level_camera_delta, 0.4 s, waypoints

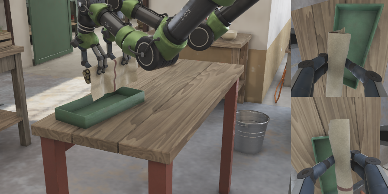R -99 351 1442, 29 94 -19, 79 -34 -51, 12, tips 0 -14 144, 12 15 146, -12 15 146. L -180 353 1314, 28 94 -19, -79 34 51, 14, tips 0 14 144, 12 -16 147, -12 -17 146. Base. Camera 511, 0 33 94, 100 1 0

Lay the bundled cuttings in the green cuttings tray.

R500500500500500501488t500507497i500495498m500494498 L500500500501500502487t500492497i500506498m500507498 B500500500
